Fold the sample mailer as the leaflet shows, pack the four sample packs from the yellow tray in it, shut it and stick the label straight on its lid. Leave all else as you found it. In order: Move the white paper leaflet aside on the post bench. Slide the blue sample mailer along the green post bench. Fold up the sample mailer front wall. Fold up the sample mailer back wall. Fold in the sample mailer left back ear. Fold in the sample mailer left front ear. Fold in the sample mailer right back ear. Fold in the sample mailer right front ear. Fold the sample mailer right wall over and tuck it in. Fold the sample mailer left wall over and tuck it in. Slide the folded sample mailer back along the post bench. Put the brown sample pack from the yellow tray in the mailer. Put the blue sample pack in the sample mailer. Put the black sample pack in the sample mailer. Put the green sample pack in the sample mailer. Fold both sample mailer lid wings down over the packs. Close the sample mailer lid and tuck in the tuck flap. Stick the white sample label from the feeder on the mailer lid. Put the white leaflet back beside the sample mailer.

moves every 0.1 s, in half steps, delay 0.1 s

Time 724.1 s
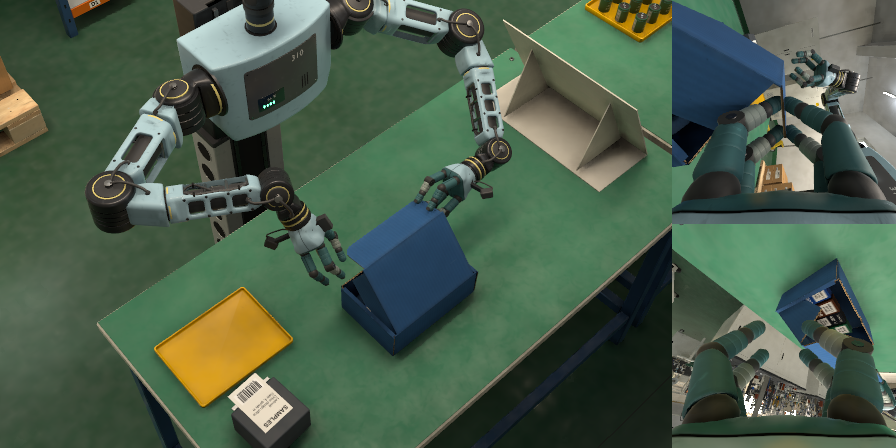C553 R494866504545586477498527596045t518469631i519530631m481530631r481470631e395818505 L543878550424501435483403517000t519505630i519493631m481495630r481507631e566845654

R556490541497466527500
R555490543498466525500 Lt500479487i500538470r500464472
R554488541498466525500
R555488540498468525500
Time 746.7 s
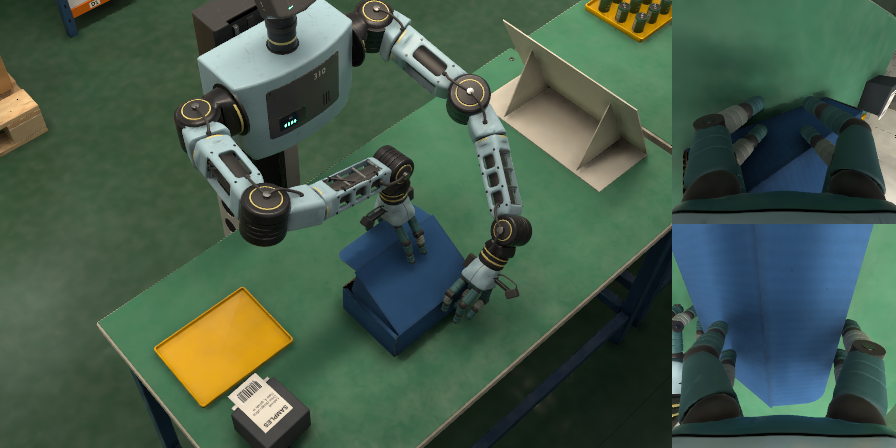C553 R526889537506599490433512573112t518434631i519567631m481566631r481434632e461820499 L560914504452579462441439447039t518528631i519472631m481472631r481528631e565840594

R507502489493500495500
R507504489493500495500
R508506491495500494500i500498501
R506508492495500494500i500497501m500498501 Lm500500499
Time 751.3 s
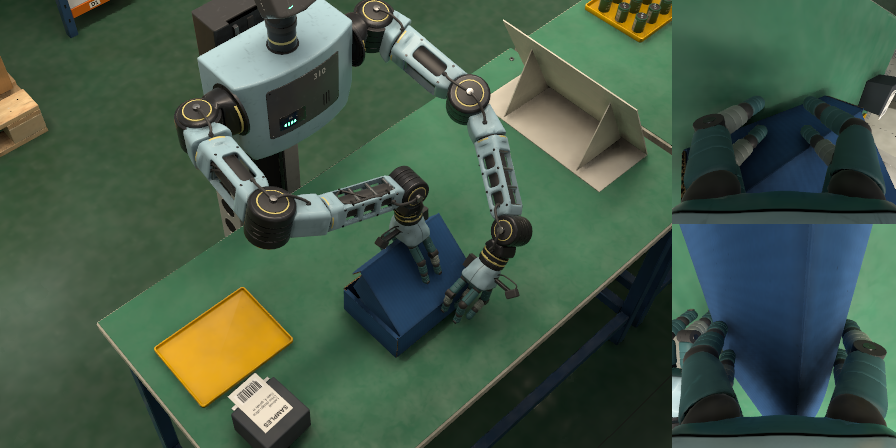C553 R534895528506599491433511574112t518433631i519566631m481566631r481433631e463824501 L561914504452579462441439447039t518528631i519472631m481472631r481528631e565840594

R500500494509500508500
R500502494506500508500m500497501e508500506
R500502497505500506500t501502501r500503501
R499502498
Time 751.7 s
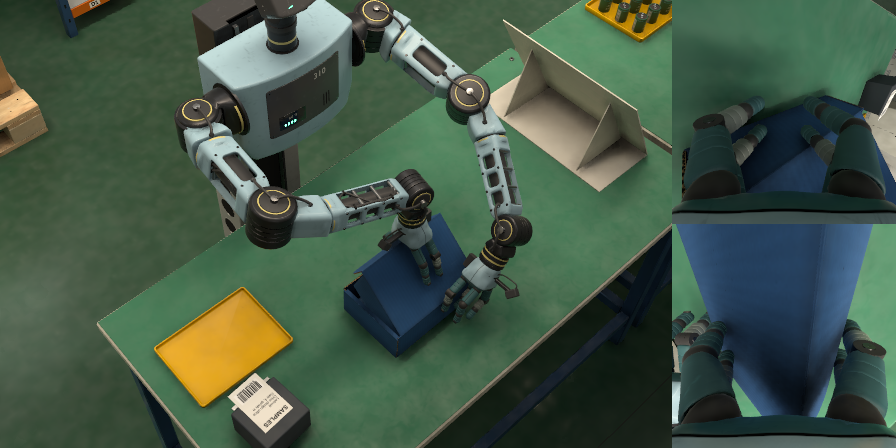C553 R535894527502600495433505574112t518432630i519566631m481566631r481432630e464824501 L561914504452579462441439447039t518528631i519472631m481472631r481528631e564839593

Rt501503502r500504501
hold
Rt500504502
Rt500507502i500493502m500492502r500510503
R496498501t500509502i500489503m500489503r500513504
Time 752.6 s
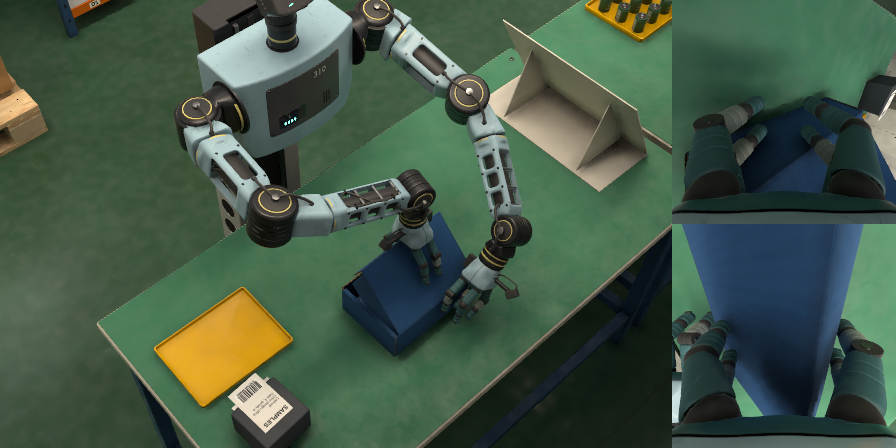C553 R534893527502600495433505574108t519436632i519560633m481561633r481437632e463824501 L560914504452579462441439447039t518528631i519472631m481472631r481528631e564839593

hold
Lm500500501
hold
Ri500497501
hold
R497500503500500500500
R495496507499500498500
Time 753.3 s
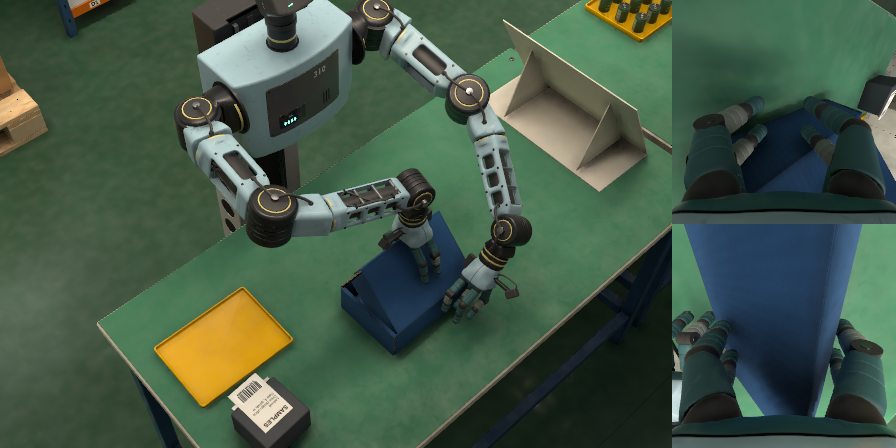C553 R534893528501600495433504574107t519437632i519560633m481560633r481437632e463824501 L560914504452579462441439447039t518528631i519472631m481472631r481528631e565839593

R494496508
R495496507499500498500
R495498504499500498500
R495502504497500497500r500506502
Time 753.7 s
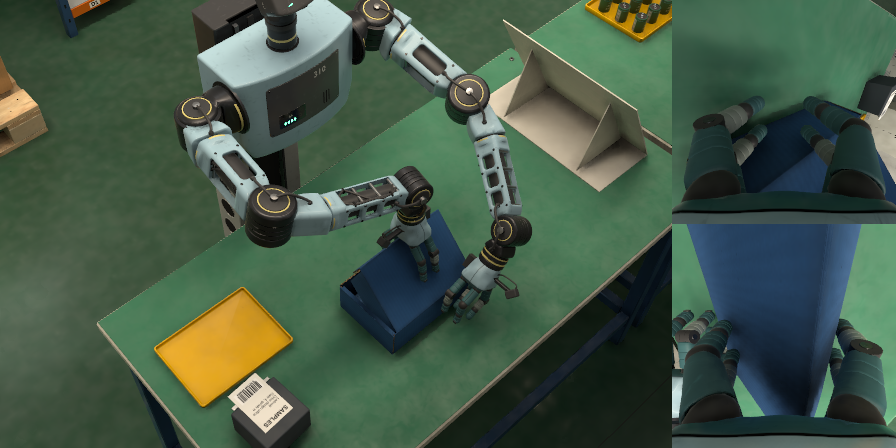C553 R534893528503600494433506574105t519438632i519560633m481560633r481438632e463823501 L560914504452579462441439447039t518528631i519472631m481472632r481528631e565839593

R495504504497500497500t500503501
R495508504497500497500
R496506501497500497500
R496506501i500497501
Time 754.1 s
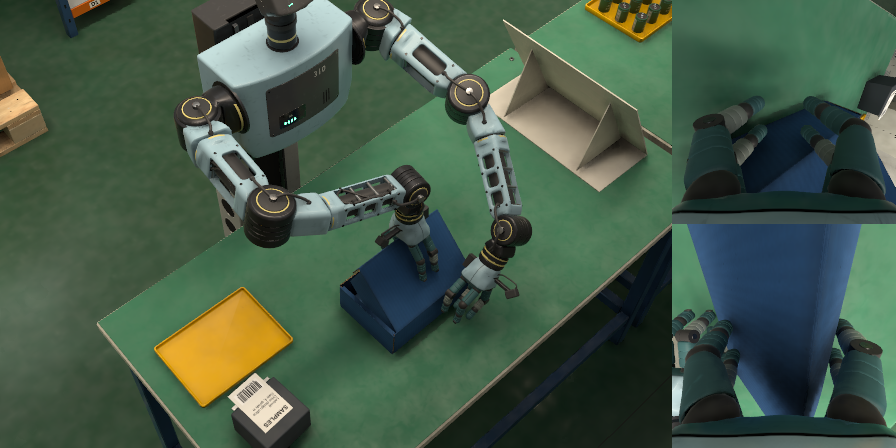C553 R533894529505600492433509574105t519438632i519560633m481560633r481438632e463823501 L560914504452579462441439447039t518528631i519472631m481472632r481528631e565839593

hold
hold
hold
hold
R497498500505500506500 L495498504
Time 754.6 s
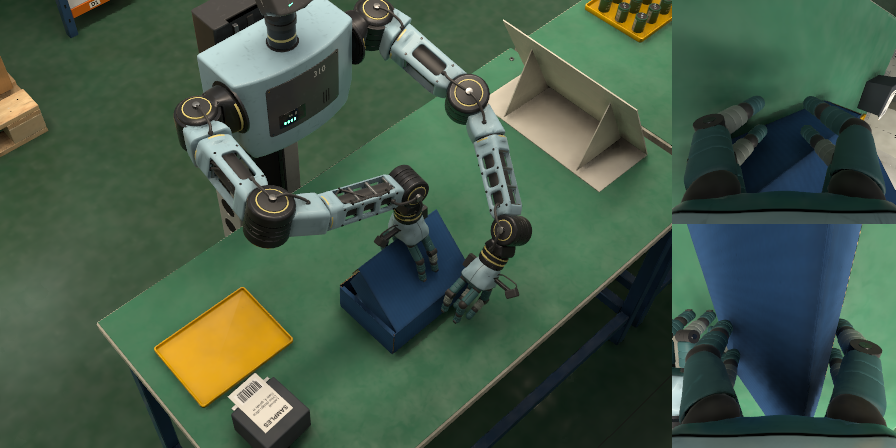C553 R533894529506599491433510574105t519438632i519559633m481560633r481439632e462823500 L560914504452579462441439447039t518528631i519472631m481472632r481528631e564839593

R499494498509498511500 L494498505
R500492497513498512500 L492498509
R500492497515498514500 L492498509
R502494496515500514500 L491498511
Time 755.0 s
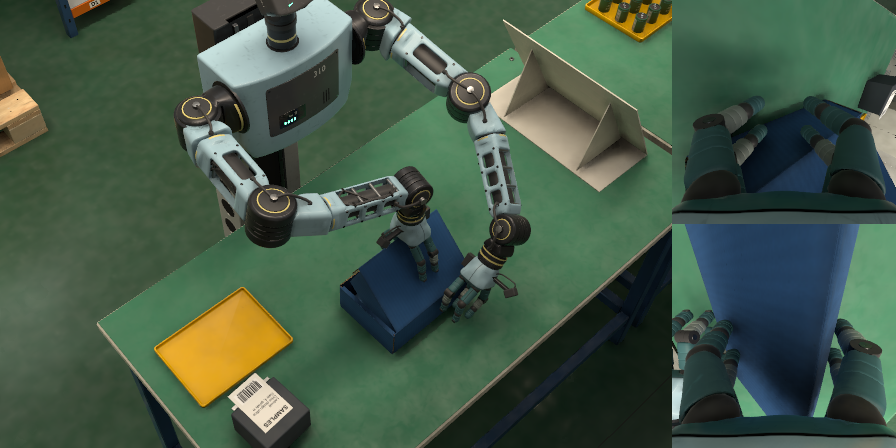C553 R533893528500600497432502574105t519439632i519560633m481559633r481439632e463824501 L560914505452579462441439447039t518528631i519472631m481472632r481528631e566839595

R502496496515500514500 L491498508
R500500497
R497506500m500496501r500505501
R494512502499500498500
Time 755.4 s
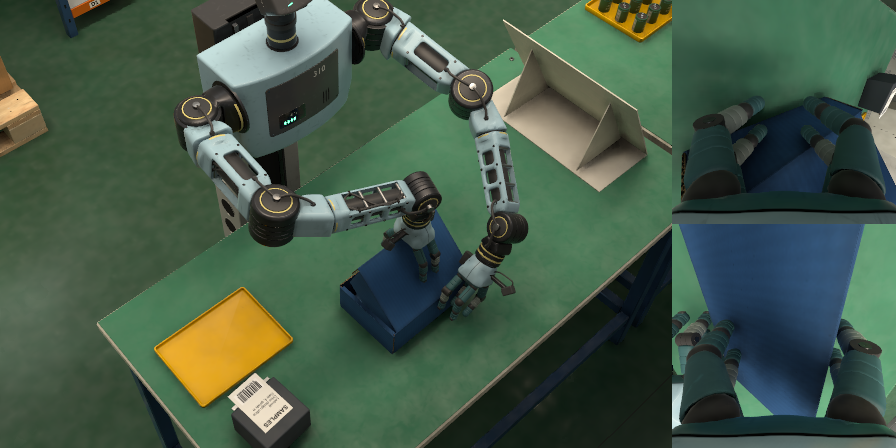C553 R534892528495600503432494573103t519440633i519559633m481559633r481440633e465825502 L559914506452579462441439447039t518528631i519472631m481472632r481528631e567838596

R493516504495500494500r500503501
R491516505491500492500
R491516505491500492500
R495512504493500495500
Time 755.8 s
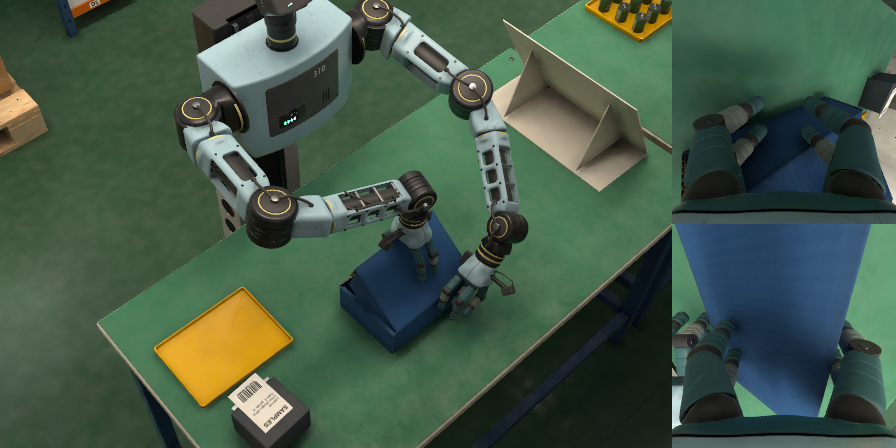C553 R533894529499600498432501573103t519440633i519559633m481559633r481440633e463825501 L559914506452579462441439447039t518528631i519472631m481472632r481528631e567838596

R496508501
R497504500500500500500
hold
hold
R497504500
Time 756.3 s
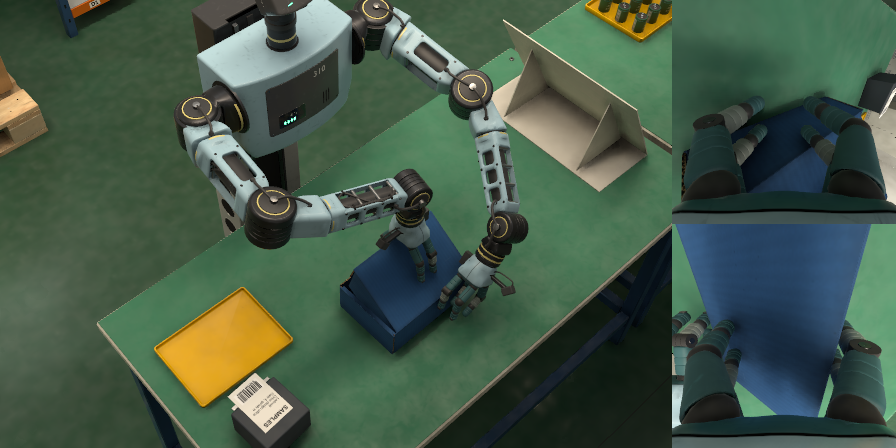C553 R533895529501600496432504573103t519440633i519559634m481559633r481440633e463825501 L559914506452579462441439447039t518528631i519472631m481472632r481528631e567838596

R496506501499500498500
R495510504497500497500
R494512505495500497500e500496500
R493512504493500495500
R493512504493500495500
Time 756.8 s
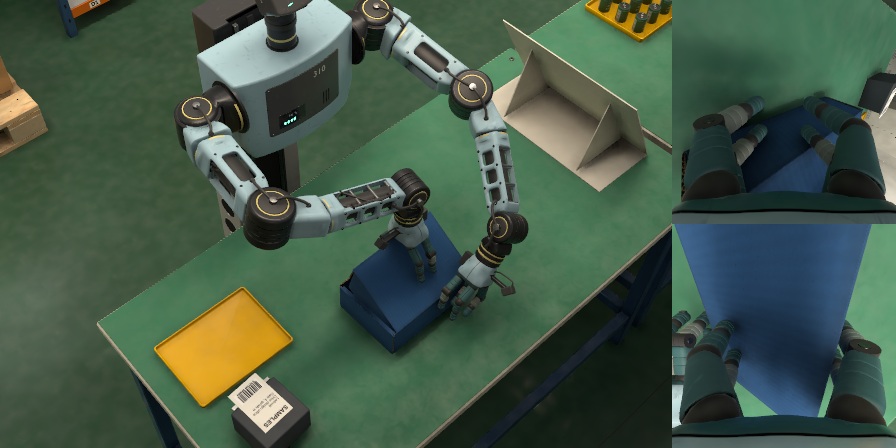C553 R532896530504600494432507573103t519440633i519559634m481559633r481440633e463824501 L559914506452579462441439447039t518528631i519472631m481472632r481528631e567838596

R494512505493500495500t500502501
R494512505493500495500
R495512504493500495500 L497498503
R495514504495500494500
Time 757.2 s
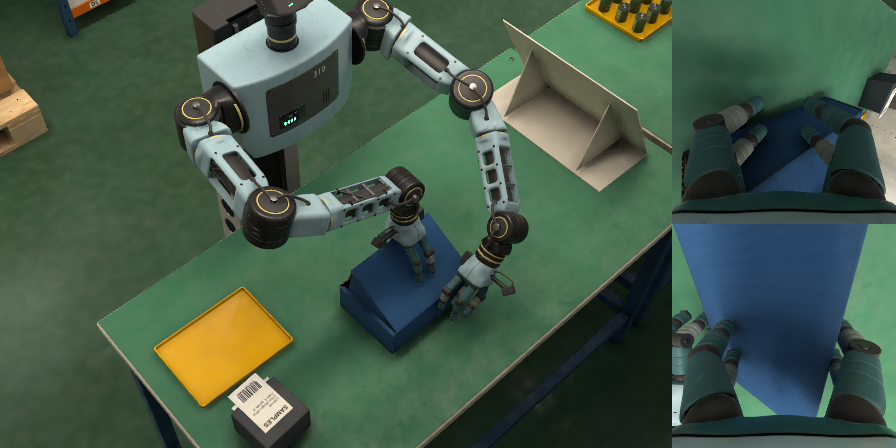C553 R532898530507599489433513573103t519439633i519559634m481558633r481439633e462824500 L559914506452579462441439447039t518528631i519472631m481472632r481528631e567838596

R495514504496500495500
hold
hold
hold
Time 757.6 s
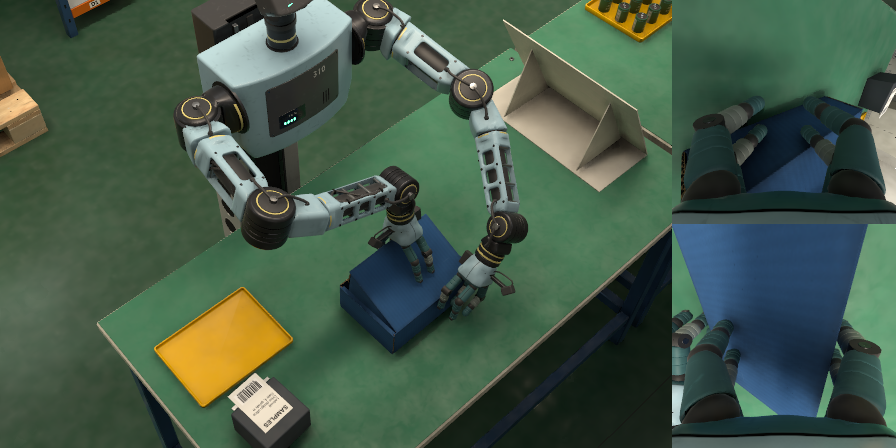C553 R531899531511598486433517572104t519439633i519559634m481558633r481439633e462824500 L559914506452579462441439447039t518528631i519472631m481472632r481528631e567838596

hold
hold
R493502504503500503500
R491500508504500505500
R485500513
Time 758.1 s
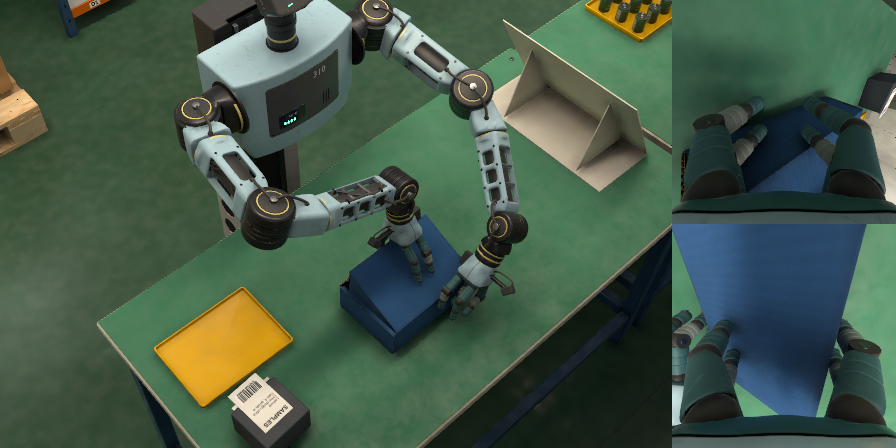C553 R531899531510599487433517572104t519438633i519559634m481558633r481438632e462825500 L559914506452579462441439447039t518528631i519472631m481472632r481528631e567838596

R480500517504500505500
R476500521
R471502525501500502500
R468502527500500500500
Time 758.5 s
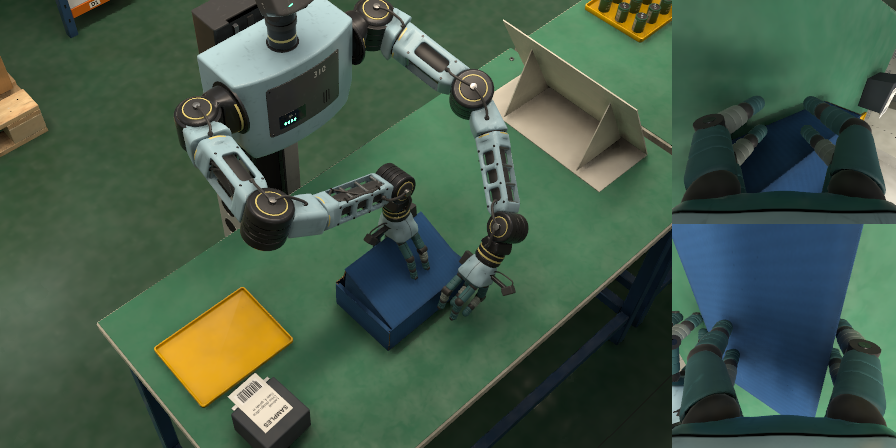C553 R528899534509599488433515573104t519438633i519559634m481558633r481438632e461824500 L559914506452579462441439447039t518528631i519472631m481472632r481528631e567838596

R465502527499500498500
R462504527
R461506525499500498500t500505501
R461506525496500498500
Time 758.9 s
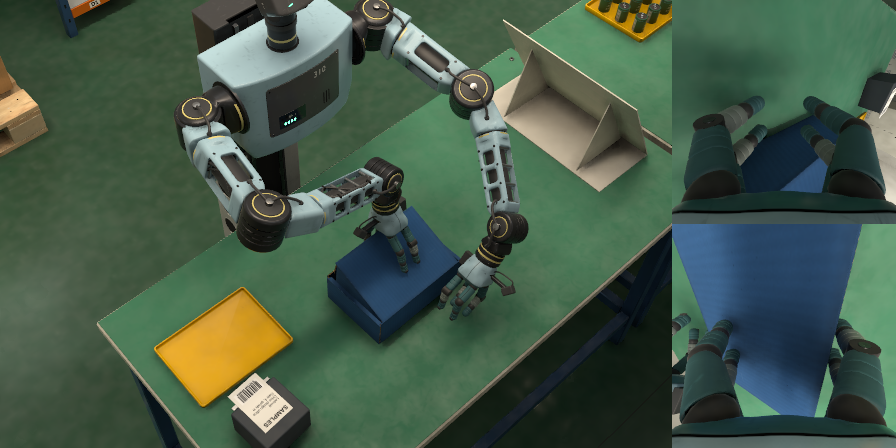C553 R522900538510599486433517572104t519438633i519559634m481558633r481438632e459824499 L559914506452579462441439447039t518528631i519472631m481472632r481528631e567838596

R461508525495500497500t500504501e496496498
R463508524495500497500m500497501 Le499504498
R467510523497500497500t500504501m500496501r500506501e499498498
R475510516499500498500
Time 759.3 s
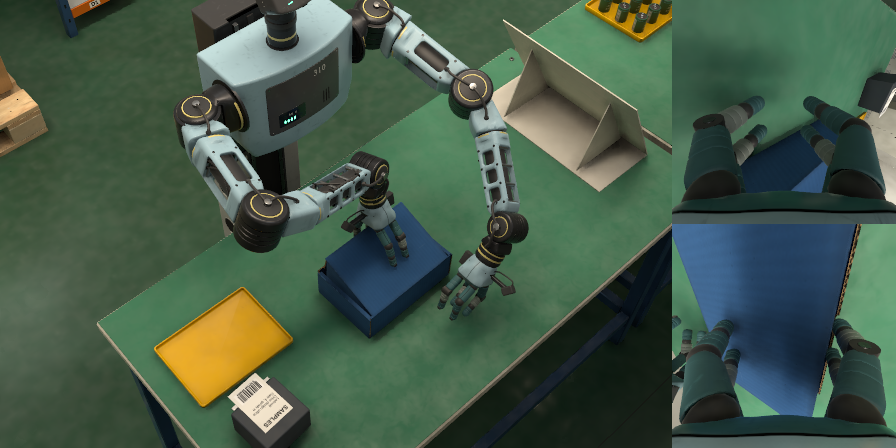C553 R516900542513598484433521572102t519439633i519558634m481557634r481439633e458824498 L559914506452579462441439447039t518528631i519472631m481472632r481528631e567838596

Ri500497500m499499500
Rt500503500i500497500m500499500r500507501
Ri500497500m500498500
R496504501498500501500
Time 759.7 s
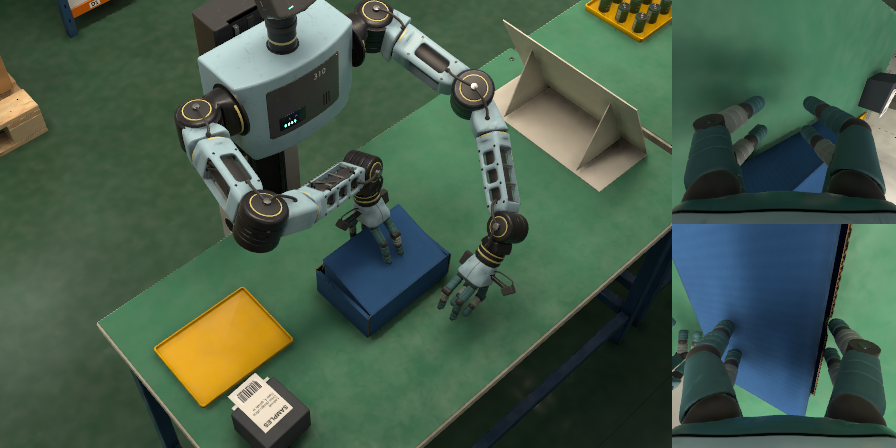C553 R515901543514598483434522572098t519440632i519554634m481556633r481440632e459824498 L559914506452579462441439447039t518528631i519472631m481472632r481528631e567839596

Rt500504501i500498500m500497501r500507502
Rr500508502
R493506501499500498500
R491508502m500496500
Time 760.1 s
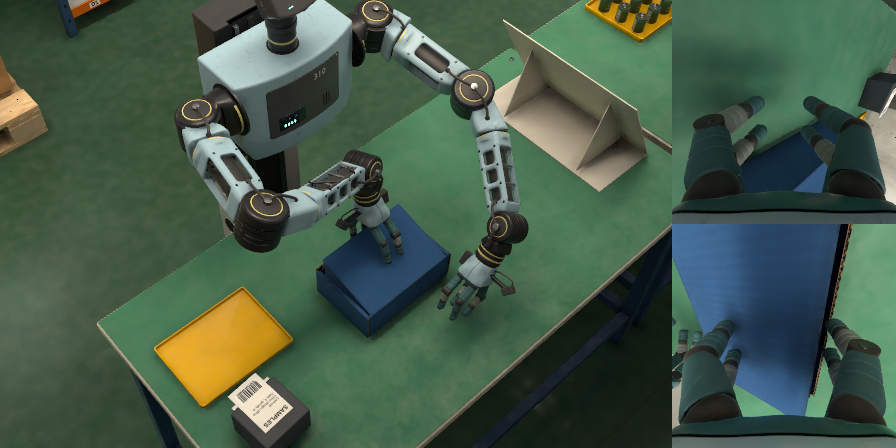C553 R515901543514597483433522571096t519441632i519553634m481556634r481440632e459824498 L559914506452579462441439447039t518528631i519472631m481472632r481528631e567839596

R491512502497500500500
R491512502497500500500
R491512502t500505501i500497500m500495501r500509502
R490512501499500498500t500506501i500495500m500494501r500511502
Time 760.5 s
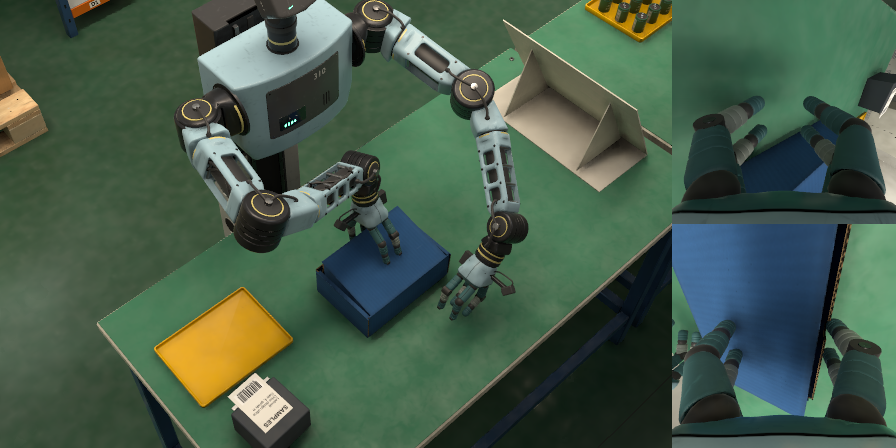C553 R514902544515597481434524571095t519442632i519553634m481554633r481441632e459824498 L559914506452579462441439447039t518528631i519472631m481472632r481528631e567839596

R490512501499502498500m500494501
R493512501t500503500i500499500m500498500r500507501
R494512500t500502500i500498500m500498500r500507500
R497514500t500500499i500501500m500501500r500504500
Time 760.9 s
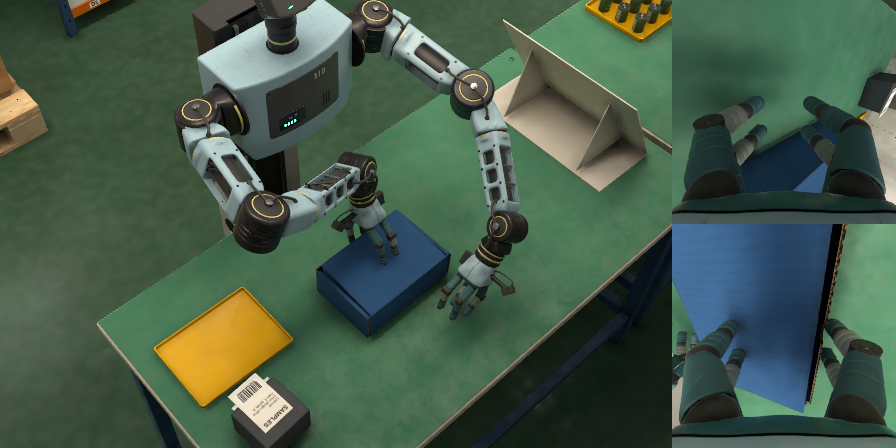C553 R513904544516597480434525571089t519445633i519551634m481551634r481446633e459825498 L559914506452579462441439447039t518528631i519472631m481472632r481528631e567839596

R497514500i500502499m500503499r500502500
Rt500499499i500504498r500500499
Rt500496500i500506499m500506499r500497500
R497504500i500506499m500505499r500496500
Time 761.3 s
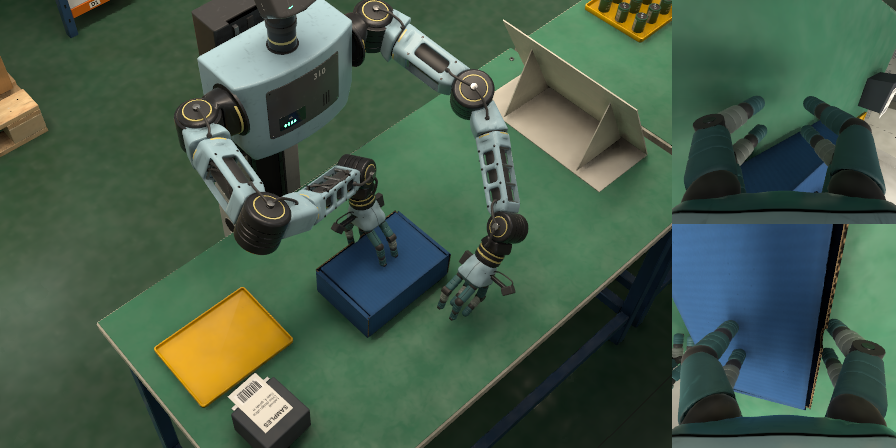C553 R513906544516597480434525571094t519444632i519554633m481554633r481445632e459826498 L559914506452579462441439447039t518528631i519472631m481472632r481528631e567839596

Rt500497500m500505499
Ri500503499
Rt500499499m500503499r500498499
hold
Ri500501500
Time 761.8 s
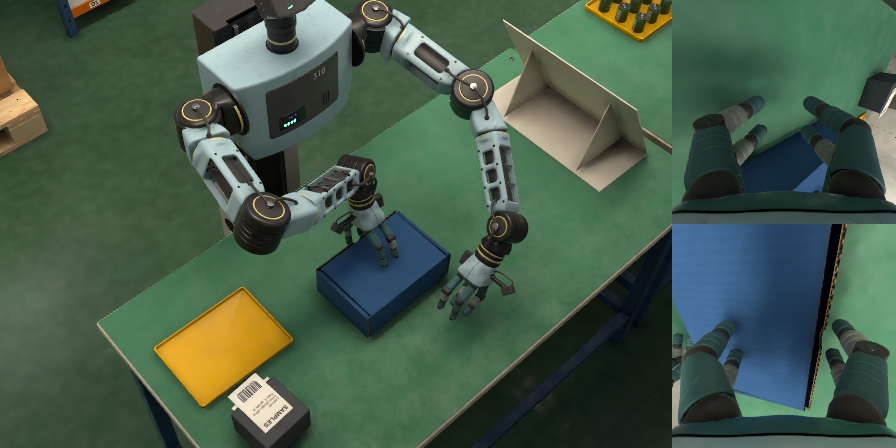C553 R513906544516597480434525571102t519441631i519559632m481559632r481442632e459826498 L559914506452579462441439447039t518528631i519472631m481472632r481528631e567839596

Rr500498500
Ri500501500
hold
R498502501
hold
R498504501
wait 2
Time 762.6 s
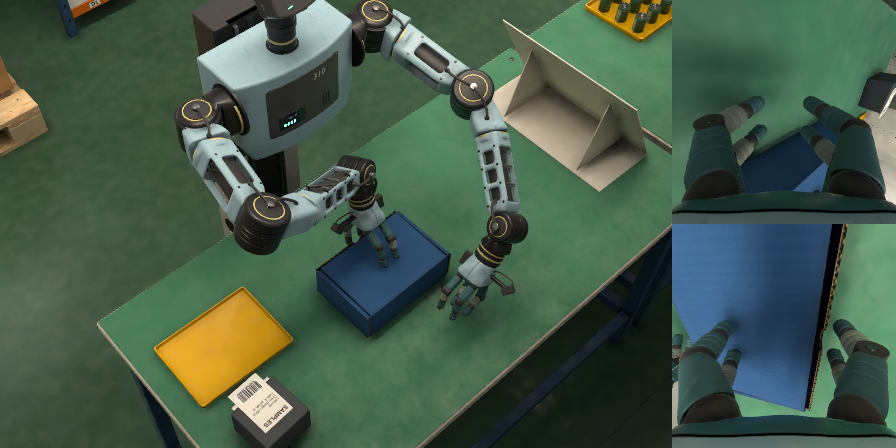C553 R513906544516597480434525571103t519440631i519560632m481559632r481440632e459826498 L559914506452579462441439447039t518528631i519472631m481472632r481528631e567839596

R500504500
hold
R498506501
R498506501
R498506501
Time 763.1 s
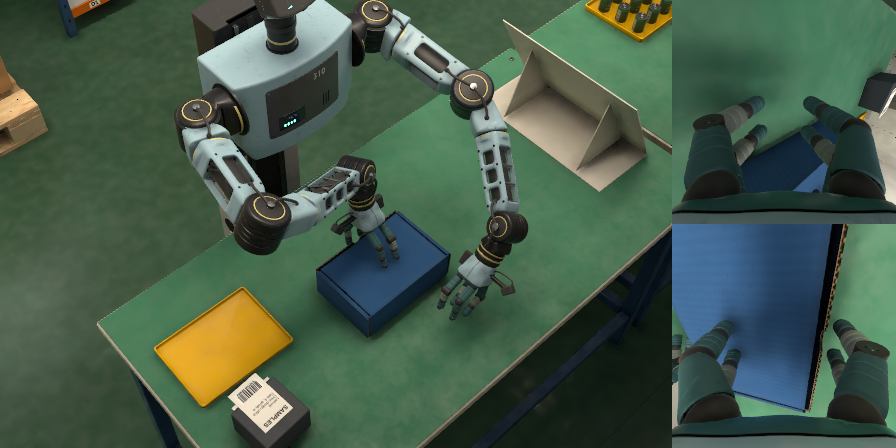C553 R513907544516597480434525571103t519440631i519560632m481559632r481439632e459827499 L559914506452579462441439447039t518528631i519472631m481472632r481528631e567839596

hold
hold
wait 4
R500504500
hold
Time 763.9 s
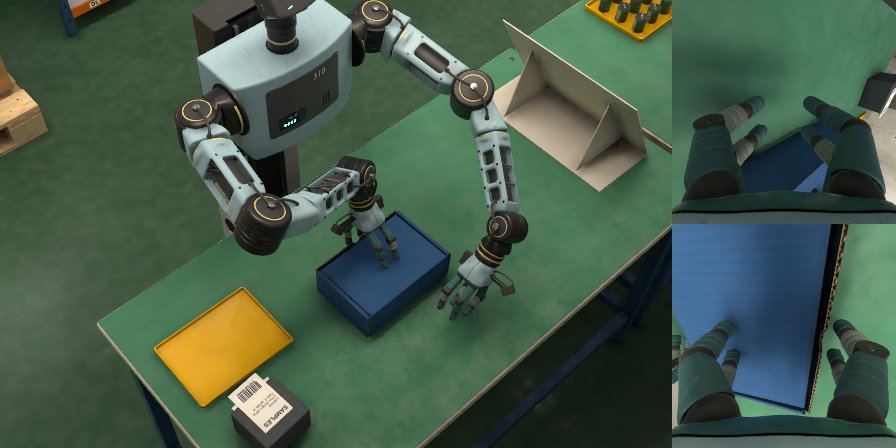C553 R513907544516597480434525571103t519440631i519560632m481559632r481439632e459827499 L559914506452579462441439447039t518528631i519472631m481472632r481528631e567839596

hold
R498504501
hold
R497506500
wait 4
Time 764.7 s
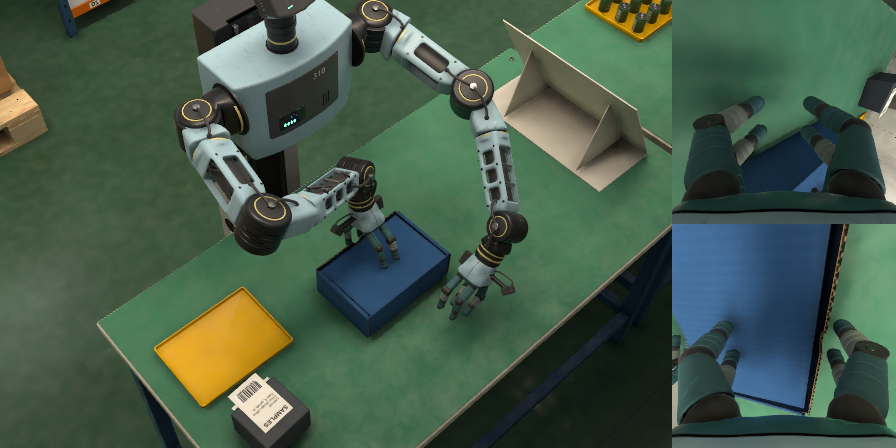C553 R513908544516597480434526571104t519439631i519560632m481559632r481439631e459827499 L559914506452579462441439447039t518528631i519472631m481472632r481528631e567839596

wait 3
R500504497 L509484508
R505504493 L520470514
R508502488 L528458518
R514502483r500501500 L528456521
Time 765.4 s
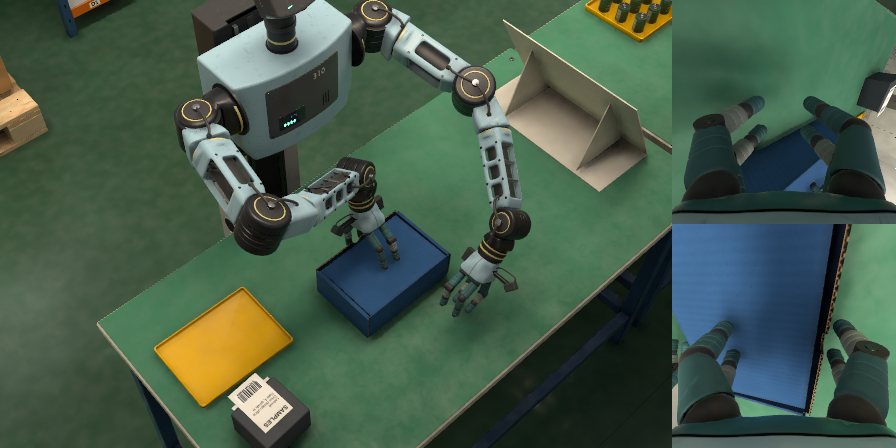C553 R514908543516597480434526571104t519440631i519560632m481559632r481439631e459827499 L561910508452579462441439447039t518528631i519472631m481472632r481528631e569836599

R517502477 L528454521
R519502476 L526454525
R519502476 L523454530
R519502476 L520456536
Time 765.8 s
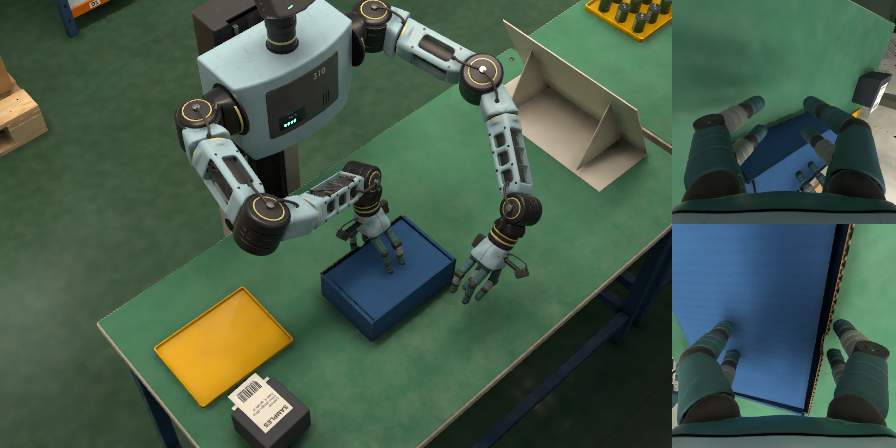C553 R517907540516597480434526571103t519440631i519560632m481559632r481439631e459827498 L566902512453579462441439447039t518528631i519472631m481472632r481528631e573832604

R519502476 L517456538
R519502476 L517458538
R519502476 L516460537
R520502475 L516460537
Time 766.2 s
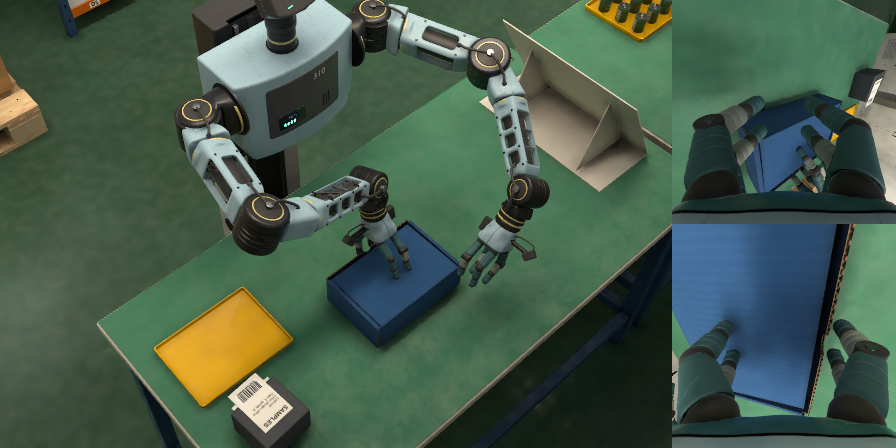C553 R520907536516597480434525571103t519440631i519560632m481559632r481439631e459827498 L569895518453579461441439447039t518528631i519472631m481472632r481528631e577827611

R519502476 L514462538
R519502476 L513462536
R519502476 L506474526
R520502477 L503486513
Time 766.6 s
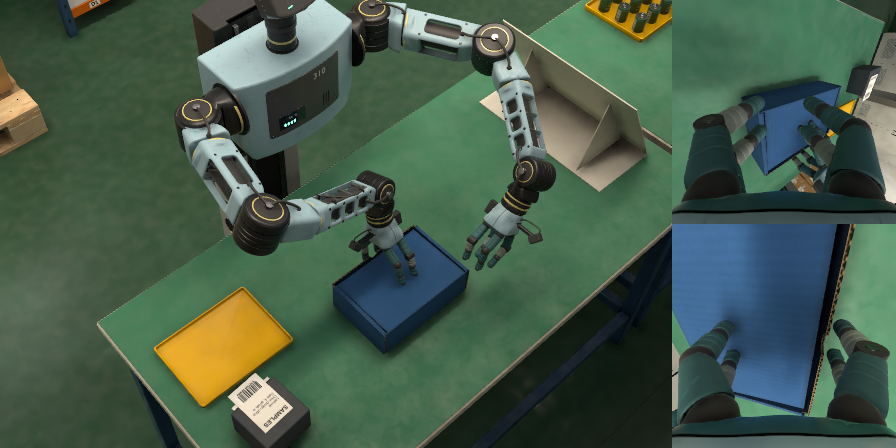C553 R524907532516597480434525571103t519440631i519560632m481559632r481439631e459827498 L572889524453579461441439447039t518528631i519472631m481472632r481528631e579823618

R513504484
hold
hold
hold
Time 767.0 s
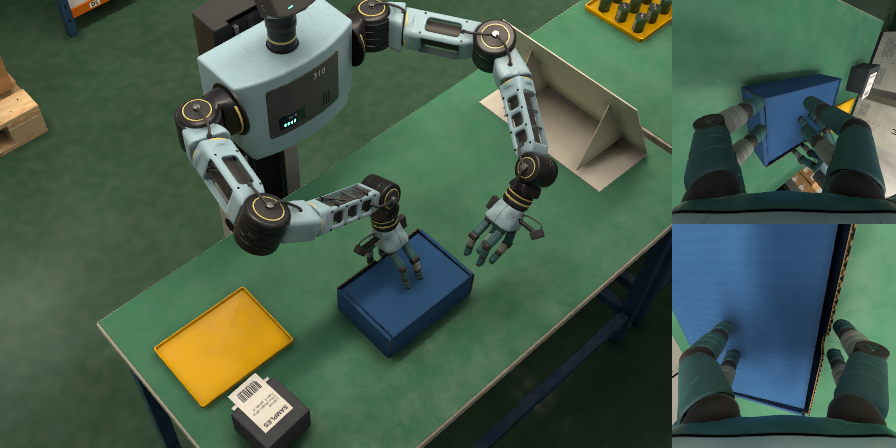C553 R525907530516597480434526571103t519440631i519560632m481559632r481439631e459827498 L572889524452579462441439447039t518528631i519472631m481472632r481528631e580823618

hold
hold
hold
R499502498 L499500498
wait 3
R499500498
R499496498
R499492498
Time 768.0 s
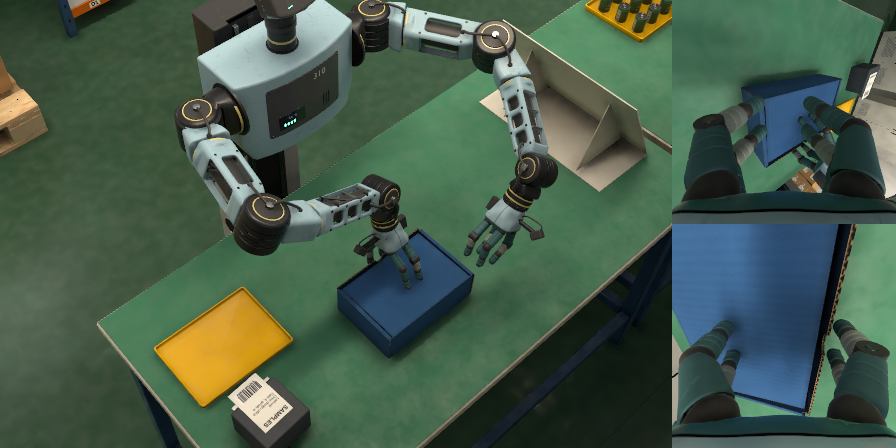C553 R526907530516597480434526571103t519440631i519560632m481559632r481439631e459827498 L572889524452579462441439447039t518528631i519472631m481472632r481528631e579824618

R499490498
R499486498
R498482501t500499500i500501499m500502499r500499500
R497500503
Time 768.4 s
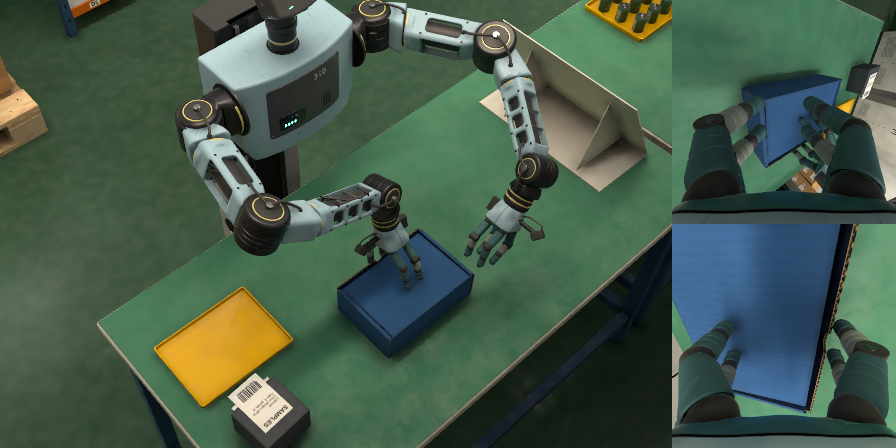C553 R526906530515597480434525571103t519440631i519560632m481559632r481440631e459826498 L572889524452579462441439447039t518528631i519472631m481472632r481528631e580823618

R497506503
Ri500501500
hold
hold
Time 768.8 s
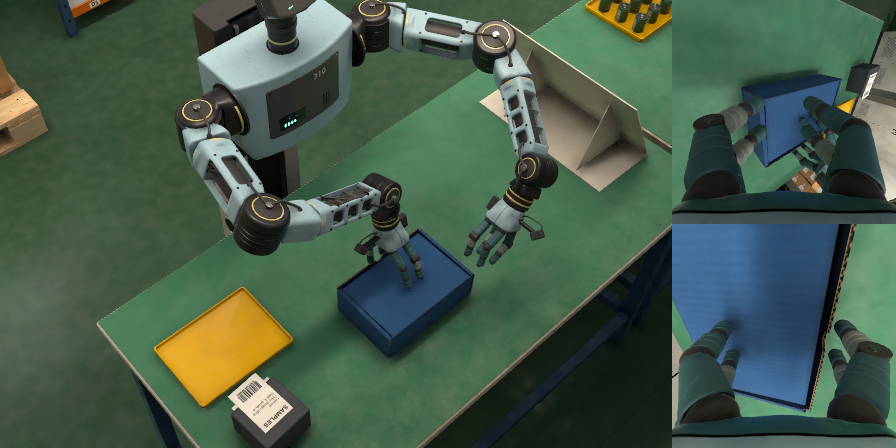C553 R526906530515597481434525571106t519439631i519561631m481561631r481439631e459826498 L572889524452579462441439447039t518528631i519472631m481472632r481528631e580823618

R497488500
R494478500
R494472500
R493470501
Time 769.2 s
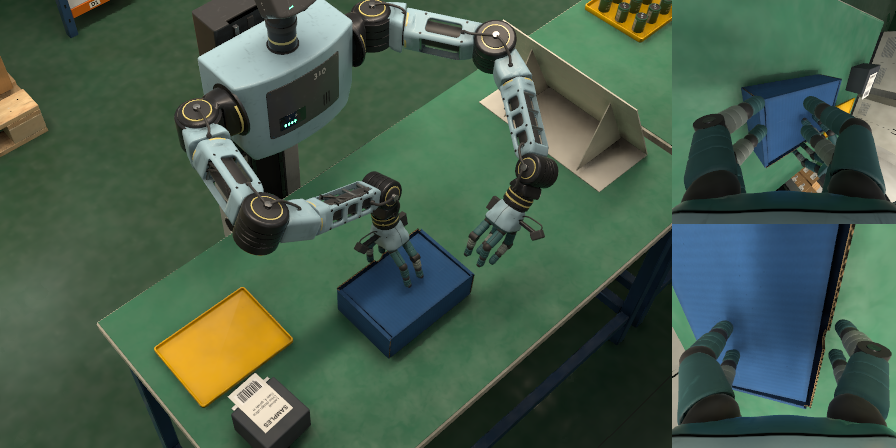C553 R525903530516597481434525571106t519439631i519561631m481561631r481439631e458825498 L572889524452579462441439447039t518528631i519472631m481472632r481528631e580823618

R489466496
R484462490
R480460486
R477460483
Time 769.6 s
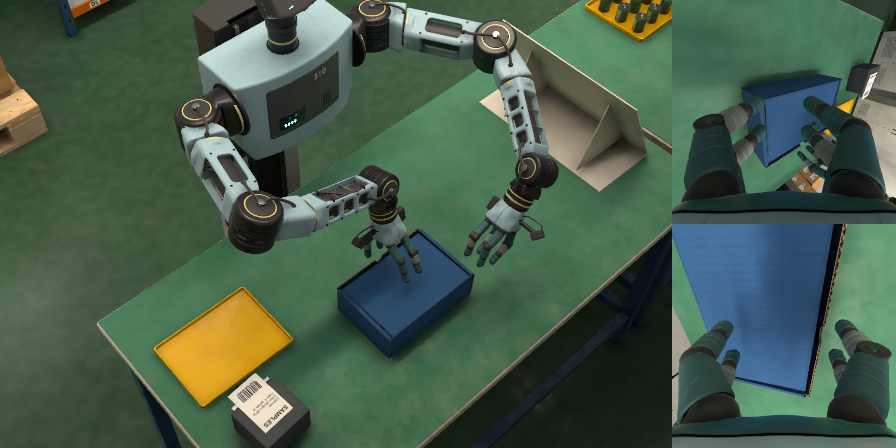C553 R523897529516597481434525571106t519439631i519561631m481561631r481439631e455822496 L572889524452579462441439447039t518528631i519472631m481472632r481528631e580823618

R484470487
hold
hold
hold
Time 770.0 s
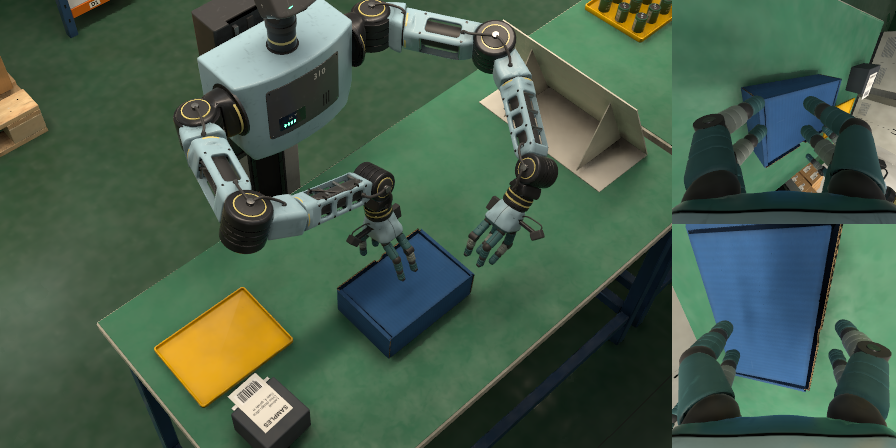C553 R522894527516597481434525571106t519439631i519561631m481561631r481439631e452820495 L572889524452579462441439447039t518528631i519472631m481472632r481528631e580823618

hold
hold
R475492477496500495500t500512500i500488500m500487500r500512500
R451486455489498491500
R434482438487498488500t500512500i500488500m500487500r500511500
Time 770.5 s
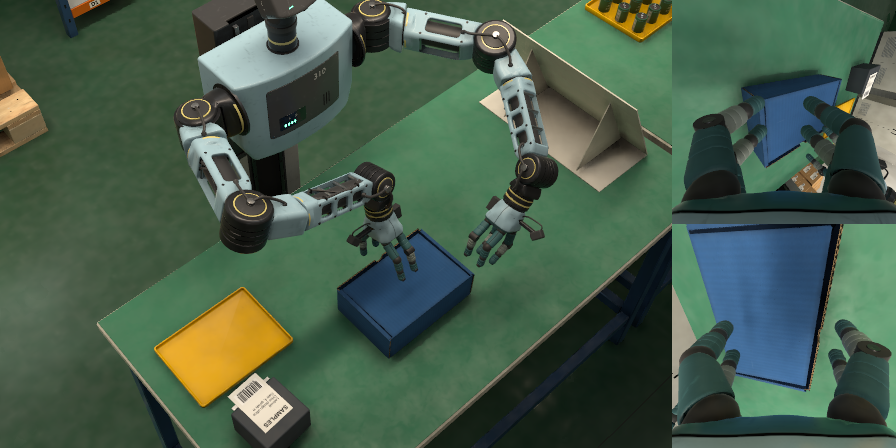C553 R520893525517596479435526571096t519445631i519557631m481556631r481443632e448819493 L572889524452579462441439447039t518528631i519472631m481472632r481528631e580823618

R427484433485498486500t500512500i500489500m500488500r500511500e404482477
R429486432487498488500t500512500i500488500m500487500r500511500
R427490430485498489500t500512500i500489500m500487500r500511500
R427496430483498486500t500512500i500489500m500488500r500511500
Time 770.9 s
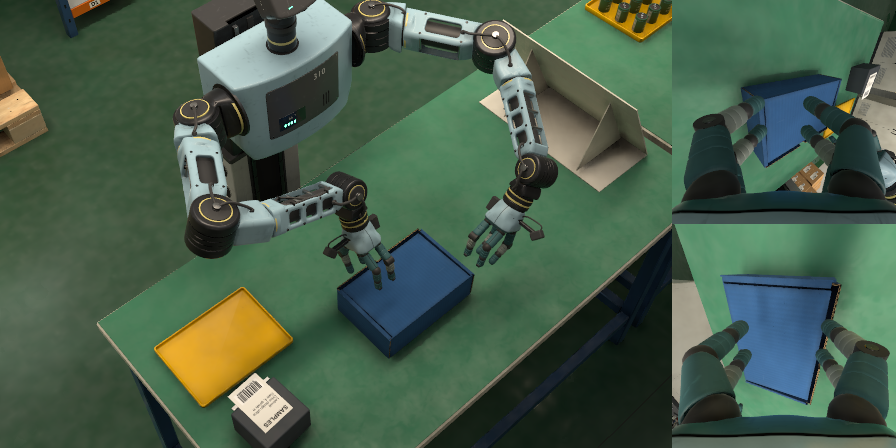C553 R509891514525593472436537567067t519460631i519543631m481542631r481456631e430817489 L572889524452579462441439447039t518528631i519472631m481472632r481528631e580824618

R426504432480500483500t500512500i500488500m500488500r500511500
R424510436479500481500t500512500i500488500m500488500r500512500
R424512439479500481500t500505500i500488500m500489500r500512500
R425514440479498481500t500505500i500494500m500495500r500511500
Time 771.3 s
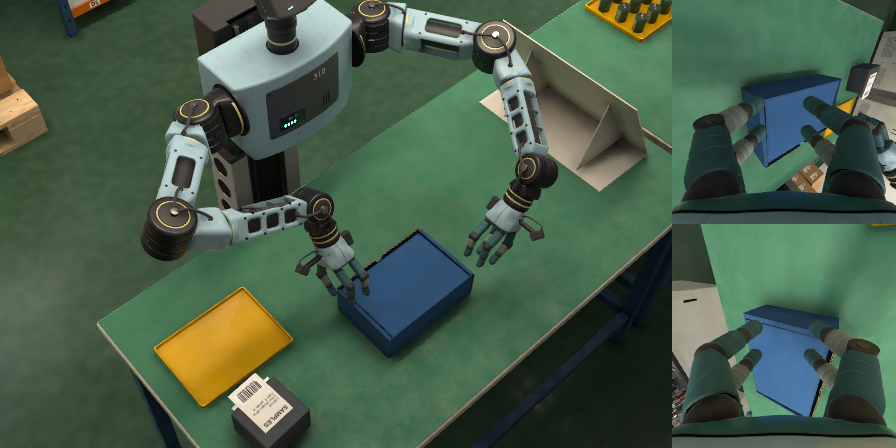C553 R496891502534586463440551562040t519474631i519530631m481528631r481469632e410820491 L572889524452579462441439447039t518528631i519472631m481472632r481528631e580824618

R424516441477498480500t500504500i500494500m500495500r500506500
R419518443477498480500t500503499i500495499m500496499r500504499
R415518446476500478500t500510497i500485496m500485496r500513496
R413520453476500478500t500501500i500498500m500499500r500502500
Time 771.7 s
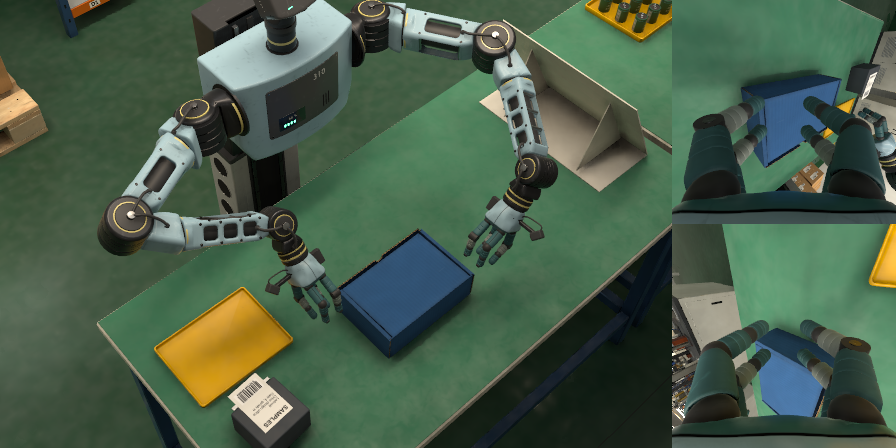C553 R484894491545576453446565554029t519478631i519523631m481522631r481477631e387825500 L572889524452579462441439447039t518528631i519472631m481472632r481528631e580824618

R410522459475500477500t500499501
R409524462475498477500e412502585
R409526462475498477500
R411526463475498477500e454480557
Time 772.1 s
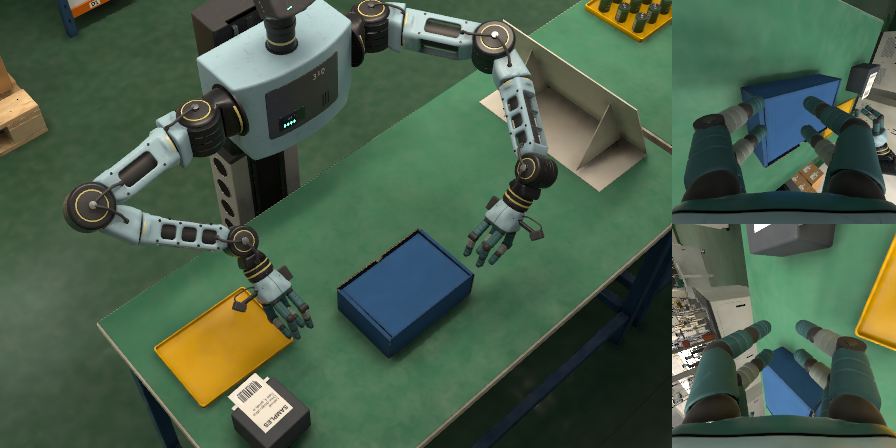C553 R469898483554562443456579544026t519478631i519521631m481521631r481479631e371827515 L572889524452579462441439447039t518528631i519472631m481472632r481528631e579823618

R415524465476498478500r500499500e470480542
R417522468476498478500e482480526
R420520471477496480500e490484513
R420518471479496478500
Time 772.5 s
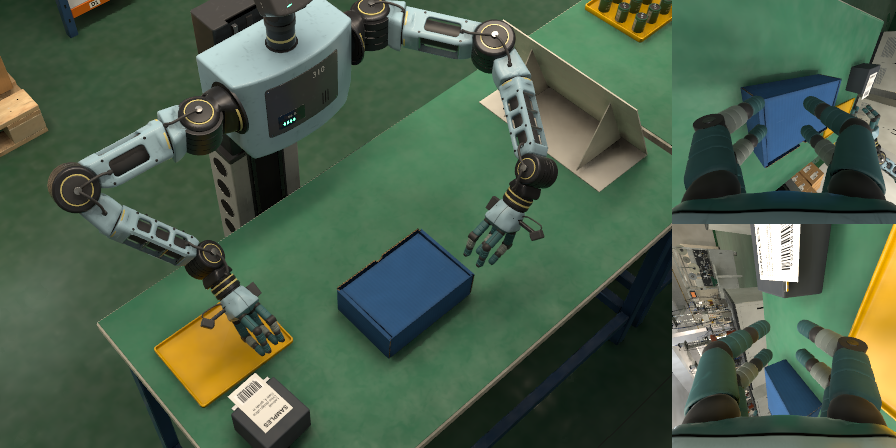C553 R454902476562546436467589532027t519478631i519522631m481522631r481478631e366824521 L572889524452579462441439447039t518528631i519472631m481472632r481528631e579823617

R424516470479496478500e508494488
R433516468480498480500 Le500508500
R445516466480498480500e523512465
R456516461482498482500
